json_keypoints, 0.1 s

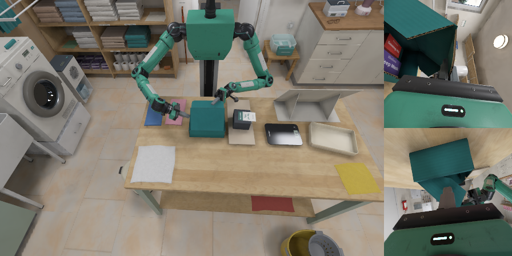R 638 -132 1005, -2 85 -52, -100 0 3, 0. L 589 33 1072, 82 -57 10, -12 0 99, 2. Base. Camera 1433 -1 1988, -58 -8 -81, -7 100 -5
{"right": {"points": [640.3, -234.0, 1068.2, 648.0, -131.8, 1005.0, 628.1, -131.8, 1005.7]}, "left": {"points": [491.5, 101.2, 1060.5, 588.0, 32.7, 1083.5, 590.7, 32.7, 1061.3]}, "base": [0.0, 0.0, 0.000]}

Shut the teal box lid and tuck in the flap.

{"right": {"points": [673.2, -235.3, 1087.6, 674.4, -137.0, 1018.1, 654.6, -137.1, 1020.5]}, "left": {"points": [485.6, 101.6, 1055.0, 582.1, 32.5, 1075.1, 584.1, 32.3, 1055.2]}}
